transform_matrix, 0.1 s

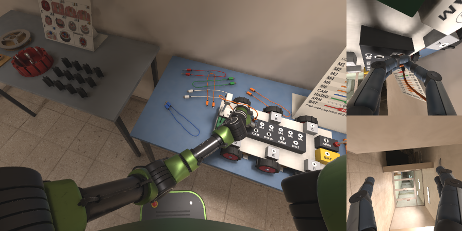R 107 -913 1270, 5 -100 3, 0 3 100, 126, tips 0 -75 146, 12 74 147, -12 74 147. L 480 -398 935, 20 -71 -67, 97 8 21, 0, tips 0 6 143, 12 2 142, -12 -16 148. Base. Head -1 60. Camera 98 -6 1647, 50 -1 -87, -3 -100 0
right matrix: 0.999 0.005 0.046 0.107 0.046 0.034 -0.998 -0.913 -0.006 0.999 0.034 1.270; gripper: 0.126; thumb: 0.000 -0.075 0.146; index: 0.012 0.074 0.147; middle: -0.012 0.074 0.147
left matrix: 0.094 0.975 0.203 0.480 0.699 0.080 -0.710 -0.398 -0.708 0.209 -0.674 0.935; gripper: 0.000; thumb: 0.000 0.006 0.143; index: 0.012 0.002 0.142; middle: -0.012 -0.016 0.148
base: 0.000 0.000 0.000
head: -0.026 1.047

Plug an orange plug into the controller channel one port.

right matrix: 0.999 0.005 0.046 0.107 0.046 0.035 -0.998 -0.913 -0.006 0.999 0.034 1.271
left matrix: 0.095 0.974 0.204 0.480 0.701 0.080 -0.709 -0.397 -0.707 0.210 -0.675 0.938; thumb: 0.000 0.007 0.143; index: 0.012 0.001 0.142; middle: -0.012 -0.017 0.148
